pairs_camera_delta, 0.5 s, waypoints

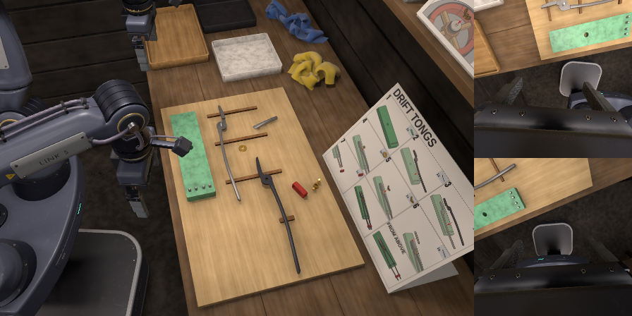R -178 55 762, -1 58 81, -4 81 -58, 110. L -227 -277 984, -1 58 81, -4 81 -58, 110. Base. Camera 927, 1 -58 -81

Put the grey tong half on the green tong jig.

R: position x=-2 y=+0 z=-2 | L: position x=-2 y=+0 z=-2 | base forward=+24 left=+10 turn_left=+2.3
